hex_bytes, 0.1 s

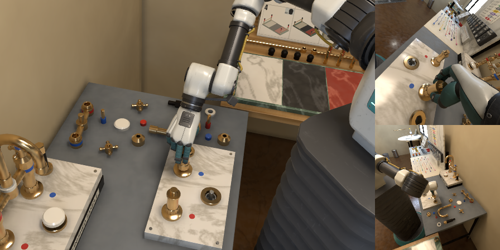R 62 840 767, -3 100 0, -30 -1 -95, 22, tips 16 27 124, 23 64 125, 6 65 125, -10 43 56, -22 42 51. Base. Camera 938, 6 69 73, 100 -8 0

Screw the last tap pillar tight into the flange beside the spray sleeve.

7FF8088018077FD8D8EBE800800800800800800800800800800800800800800800800800800
